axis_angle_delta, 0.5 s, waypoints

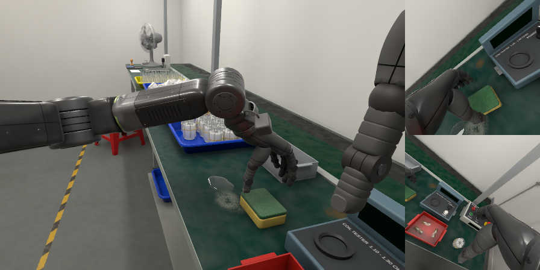R 503 30 300, 0 0 -100, 100 0 0, 96, tips 15 -12 123, 21 106 124, 4 106 125, -13 107 122, -28 104 102. L 619 354 81, 0 0 -100, -100 -2 0, 86, tips 15 4 124, 21 -97 125, 4 -97 125, -12 -98 122, -27 -94 107. Camera 326 -62 382, 30 88 -37, 95 -31 3

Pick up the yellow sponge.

right position: 0.0 0.0 0.0; rotation: 0.66 -0.75 0.09 0.1
left position: -0.3 -0.1 -4.3; gripper: 7.3; thumb: 0.0 -0.9 0.0; index: 0.0 1.0 0.0; middle: 0.0 0.8 0.0; ring: 0.0 0.8 0.0; little: 0.0 1.0 0.2
